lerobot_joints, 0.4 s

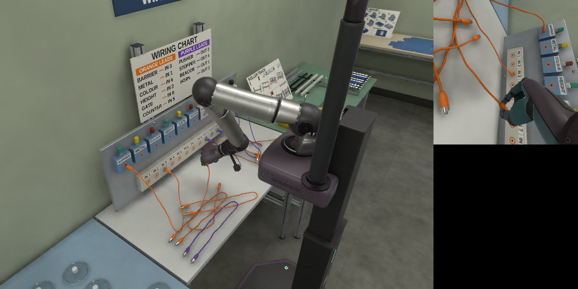R joints -26 77 -29 120 -16 -70 -19, 495 5 106, 50 -32 -80, 59 81 4, 2, tips 12 35 124, 17 58 126, 7 45 63, -10 42 56, -22 41 51. Torso joints 931. Base. Camera -252 930 1055, 49 -66 -58, -81 -59 0
{"j1.pos": -26.1, "j2.pos": 76.9, "j3.pos": -28.8, "j4.pos": 119.8, "j5.pos": -16.4, "j6.pos": -70.5, "j7.pos": -19.4, "grip.pos": 2, "thumb_x.pos": 12.1, "thumb_y.pos": 34.6, "thumb_z.pos": 124.4, "index_x.pos": 16.9, "index_y.pos": 57.7, "index_z.pos": 126.2, "middle_x.pos": 6.7, "middle_y.pos": 44.7, "middle_z.pos": 63.2, "ring_x.pos": -9.7, "ring_y.pos": 41.6, "ring_z.pos": 56.2, "little_x.pos": -21.9, "little_y.pos": 41.3, "little_z.pos": 51.3, "t1.pos": 931.3, "forward.pos": 0.0, "left.pos": 0.0, "turn_left.pos": 0.0}

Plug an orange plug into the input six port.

{"j1.pos": -16.4, "j2.pos": 82.7, "j3.pos": -42.5, "j4.pos": 99.7, "j5.pos": -52.0, "j6.pos": -80.8, "j7.pos": -18.2, "grip.pos": 0, "thumb_x.pos": 17.0, "thumb_y.pos": 61.6, "thumb_z.pos": 113.4, "index_x.pos": 20.9, "index_y.pos": 31.7, "index_z.pos": 114.2, "middle_x.pos": 6.8, "middle_y.pos": 44.9, "middle_z.pos": 62.9, "ring_x.pos": -9.8, "ring_y.pos": 42.8, "ring_z.pos": 55.8, "little_x.pos": -21.6, "little_y.pos": 41.5, "little_z.pos": 51.3, "t1.pos": 931.3, "forward.pos": 0.0, "left.pos": -0.1, "turn_left.pos": 0.0}
